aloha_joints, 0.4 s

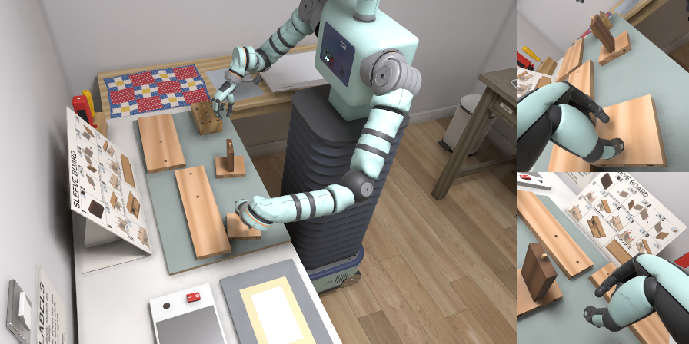R joints 26 29 -30 125 58 -106 76, 417 -89 1028, 1 18 -98, 97 24 5, 8, tips 13 24 104, 14 52 104, 5 37 62. L joints 29 33 -3 70 111 -112 -34, 471 290 928, -10 -10 -99, -24 97 -7, 15, tips 13 -19 104, 13 -57 105, 5 -36 62. Torso joints 368. Base. Camera 746 980 1867, -29 -65 -70, -93 36 5
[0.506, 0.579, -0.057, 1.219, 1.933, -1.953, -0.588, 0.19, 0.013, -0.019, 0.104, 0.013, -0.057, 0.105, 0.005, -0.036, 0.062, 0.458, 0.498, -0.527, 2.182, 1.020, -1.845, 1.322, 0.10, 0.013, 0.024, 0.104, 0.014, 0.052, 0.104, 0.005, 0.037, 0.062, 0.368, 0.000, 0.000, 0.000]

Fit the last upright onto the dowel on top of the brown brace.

[0.454, 0.579, -0.008, 1.259, 1.849, -1.829, -0.462, 0.22, 0.013, -0.018, 0.105, 0.013, -0.061, 0.106, 0.005, -0.036, 0.062, 0.533, 0.235, -0.638, 2.087, 0.837, -2.036, 1.645, 0.21, 0.013, 0.019, 0.104, 0.013, 0.061, 0.105, 0.005, 0.037, 0.062, 0.368, 0.000, 0.000, 0.000]
